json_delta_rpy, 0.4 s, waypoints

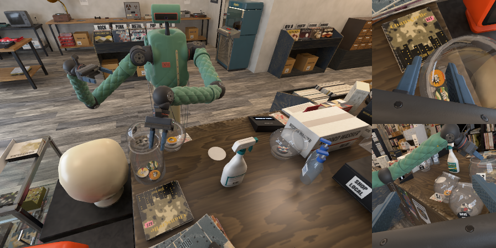R 554 -466 338, 63 77 -7, 77 -63 -3, 110. L 1008 -265 205, 59 -30 -75, -51 -86 -6, 38. Camera 1498 -296 717, -74 23 -63, 29 96 1

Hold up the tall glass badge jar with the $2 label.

{"right": {"position": {"x": 0.2, "y": -0.1, "z": -0.1}, "rotation": {"roll": 0.0, "pitch": -0.1, "yaw": 0.0}}, "left": {"position": {"x": 0.0, "y": 0.1, "z": 0.2}, "rotation": {"roll": -0.1, "pitch": -0.1, "yaw": 0.0}, "grip": 0.00}}
